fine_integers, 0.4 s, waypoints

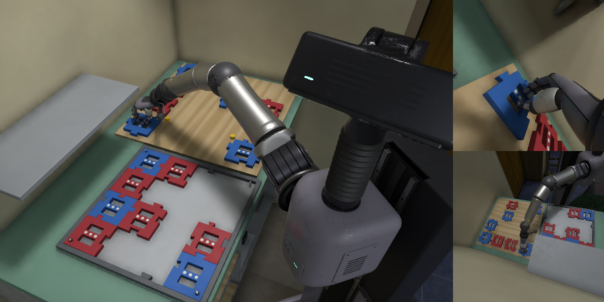R 344 -721 860, 8 -17 -98, 83 -54 16, 17, tips 14 32 105, 18 62 106, 3 60 105, -8 34 54. Base. Camera 372 321 1655, -23 -69 -69, -95 31 0
34396,-72110,86040,26022,13982,-212,1664,1386,3158,10483,1812,6164,10553,335,6001,10512,-848,3406,5396,0,0,0

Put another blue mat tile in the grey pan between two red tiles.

34580,-72140,84891,25963,14091,-184,1661,1387,3121,10460,1815,6159,10555,320,6049,10539,-847,3409,5343,1,-6,-3
